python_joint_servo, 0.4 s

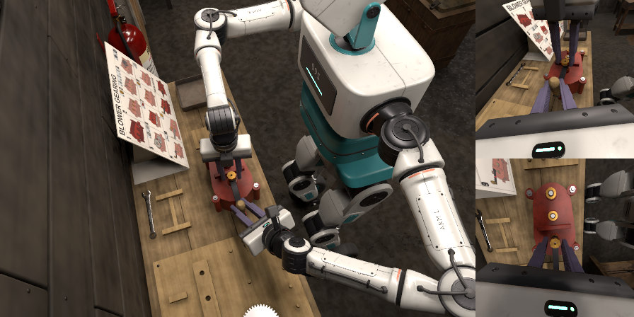R joints 96 2 -95 87 -83 85 6, 406 65 948, 0 0 -100, -98 20 0, 35. L joints 80 84 -101 122 133 -30 -68, 410 174 955, 30 -79 -53, -94 -35 0, 23. Torso joints 374. Base. Camera 459 559 1824, -8 -52 -85, -96 27 -7
right.servo_j([1.679, 0.030, -1.665, 1.516, -1.455, 1.489, 0.109])
right.gripper.move(0.035)
left.servo_j([1.388, 1.462, -1.756, 2.127, 2.314, -0.529, -1.180])
left.gripper.move(0.023)
torso.move(0.374)
base.move(0.000, 0.000, 0.000)

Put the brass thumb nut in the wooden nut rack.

right.servo_j([1.703, 0.027, -1.693, 1.520, -1.431, 1.463, 1.065])
left.servo_j([1.386, 1.461, -1.755, 2.126, 2.319, -0.530, -1.187])
left.gripper.move(0.000)
